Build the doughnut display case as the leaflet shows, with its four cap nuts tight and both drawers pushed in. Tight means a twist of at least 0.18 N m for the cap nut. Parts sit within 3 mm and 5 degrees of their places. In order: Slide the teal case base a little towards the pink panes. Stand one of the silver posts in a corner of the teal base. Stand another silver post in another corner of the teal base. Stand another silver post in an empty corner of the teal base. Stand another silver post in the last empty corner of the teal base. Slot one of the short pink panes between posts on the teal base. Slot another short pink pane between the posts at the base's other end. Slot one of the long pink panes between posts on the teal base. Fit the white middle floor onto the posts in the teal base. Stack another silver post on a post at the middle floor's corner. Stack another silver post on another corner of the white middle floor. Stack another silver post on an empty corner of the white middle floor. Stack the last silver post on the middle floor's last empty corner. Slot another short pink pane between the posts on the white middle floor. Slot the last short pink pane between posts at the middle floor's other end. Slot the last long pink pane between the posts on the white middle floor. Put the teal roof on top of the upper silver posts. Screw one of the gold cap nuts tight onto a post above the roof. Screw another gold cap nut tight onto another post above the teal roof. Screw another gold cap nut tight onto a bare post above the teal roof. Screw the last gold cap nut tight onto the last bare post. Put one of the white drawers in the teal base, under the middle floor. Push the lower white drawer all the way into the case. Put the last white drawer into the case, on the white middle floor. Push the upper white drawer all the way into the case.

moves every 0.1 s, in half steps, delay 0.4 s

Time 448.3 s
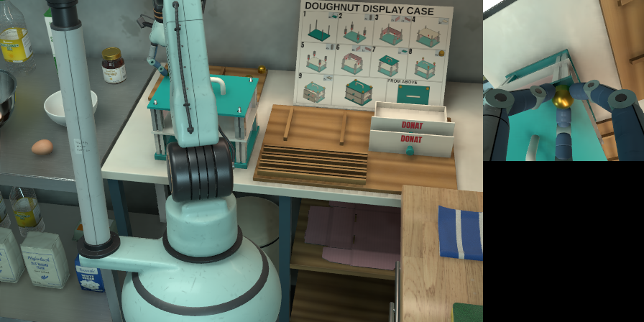C538 R444729643499600500592501540020t500481644i516507644m485509644e462633565

R500500500500512500500i485498494
R500500500500514500500
R500500498500514500500i485499494m509491494
R500500498500514500500
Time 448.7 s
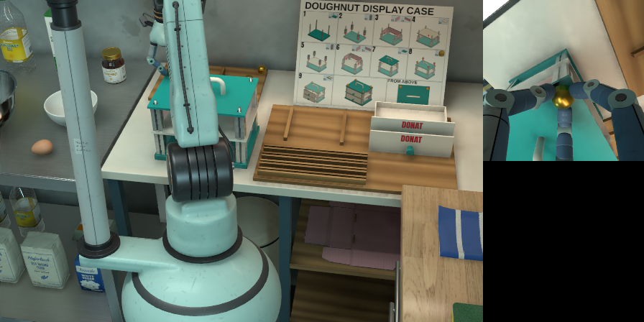C538 R444729643499600500595501531019t500481644i516506644m486510644e462633565

R500500498500510500500m508490494
R500500498500506500500
R500500498500506500500i484500494m508489495
R500500498500506500500
